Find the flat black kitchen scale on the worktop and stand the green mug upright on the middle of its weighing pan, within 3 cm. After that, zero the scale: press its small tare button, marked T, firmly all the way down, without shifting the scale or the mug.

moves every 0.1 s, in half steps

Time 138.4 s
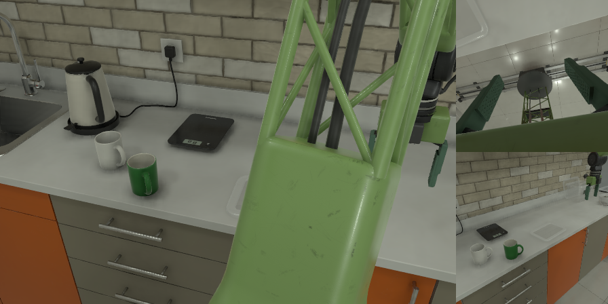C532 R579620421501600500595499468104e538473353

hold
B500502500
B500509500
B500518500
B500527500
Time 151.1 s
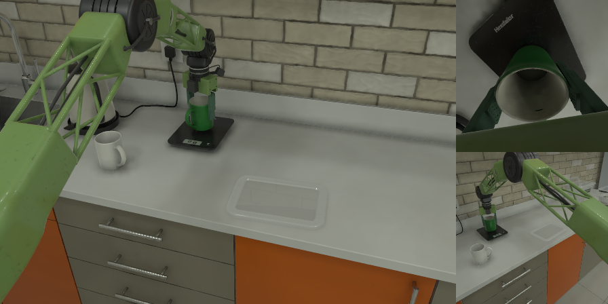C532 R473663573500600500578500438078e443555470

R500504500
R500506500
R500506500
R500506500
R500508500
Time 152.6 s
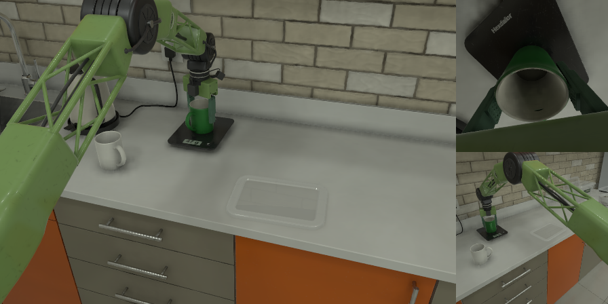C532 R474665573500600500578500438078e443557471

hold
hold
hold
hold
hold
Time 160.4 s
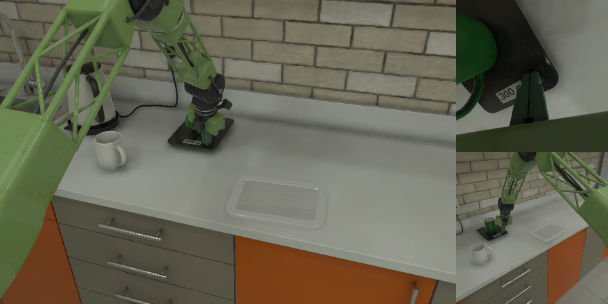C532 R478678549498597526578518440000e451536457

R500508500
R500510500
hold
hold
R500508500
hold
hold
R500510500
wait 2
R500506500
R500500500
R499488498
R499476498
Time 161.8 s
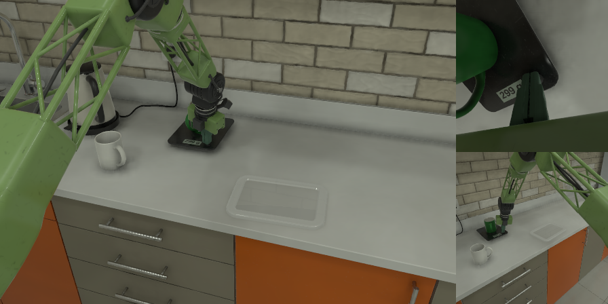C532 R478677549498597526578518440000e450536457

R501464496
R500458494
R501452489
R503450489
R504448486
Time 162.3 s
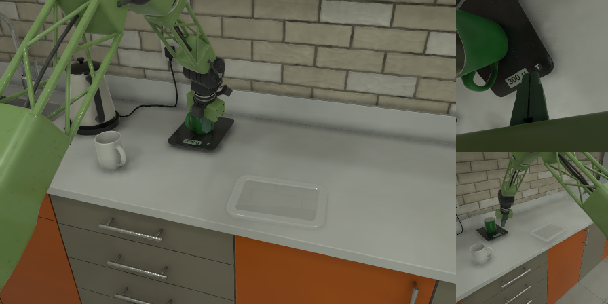C532 R479664547498597526578518440000e449528452

R503448484498500501521
R503446482
R504448480500500500540
R504450480500500500532
R504452480500500500540
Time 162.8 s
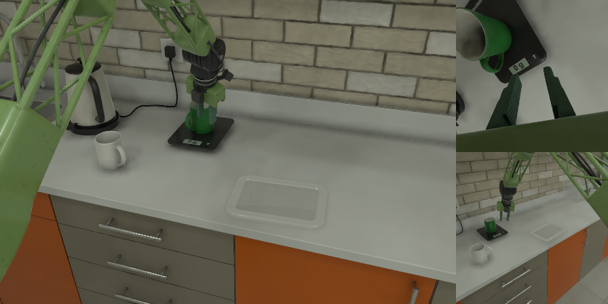C532 R479650542498597526578518440044e448518444

R502456480
R502460480500500500532
R501468485
R500474487500500500533
R499482492
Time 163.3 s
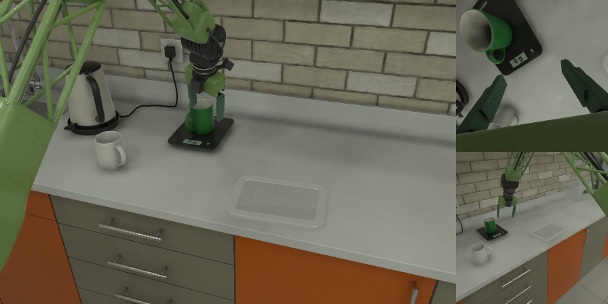C532 R480641537498597526578518440099e446510437

R500488494
R501494497
hold
hold
hold
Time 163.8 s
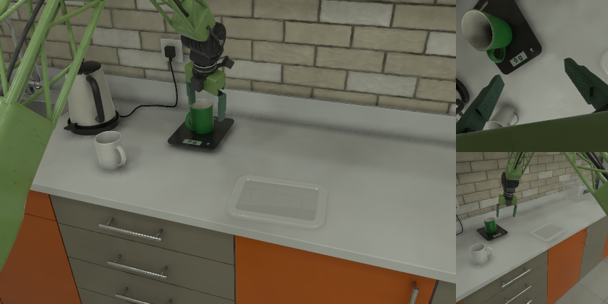C532 R480640537498597526578518440104e446509436

hold
hold
hold
hold
hold
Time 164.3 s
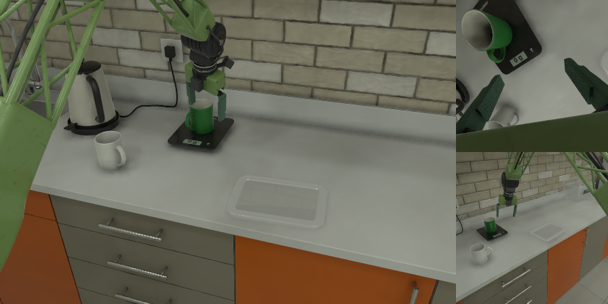C532 R480640537498597526578518440104e446509436

done
